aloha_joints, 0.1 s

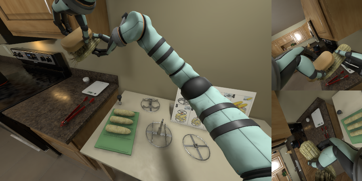R joints 93 23 -33 72 -115 74 -48, 546 139 1379, 10 98 19, 34 14 -93, 34, tips 14 15 104, 18 61 105, 4 63 105. L joints 160 46 -116 94 -130 129 -99, 457 145 1411, 46 17 -87, -31 -88 -35, 38, tips 13 -13 105, 17 -62 105, 3 -63 105. Torso joints 301. Base. Camera 119 -8 1445, 80 -7 -60, -8 -100 1
[2.788, 0.801, -2.025, 1.639, -2.271, 2.247, -1.722, 0.47, 0.013, -0.013, 0.105, 0.017, -0.062, 0.105, 0.003, -0.063, 0.105, 1.631, 0.407, -0.576, 1.265, -2.008, 1.293, -0.841, 0.42, 0.014, 0.015, 0.104, 0.018, 0.061, 0.105, 0.004, 0.063, 0.105, 0.301, 0.000, 0.000, 0.000]

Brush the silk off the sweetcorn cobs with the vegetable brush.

[2.789, 0.803, -2.027, 1.638, -2.271, 2.246, -1.724, 0.28, 0.015, -0.044, 0.096, 0.017, -0.042, 0.100, 0.003, -0.053, 0.102, 1.632, 0.406, -0.576, 1.264, -2.008, 1.294, -0.841, 0.23, 0.019, 0.055, 0.087, 0.017, 0.033, 0.094, 0.004, 0.046, 0.098, 0.301, 0.000, 0.000, 0.000]
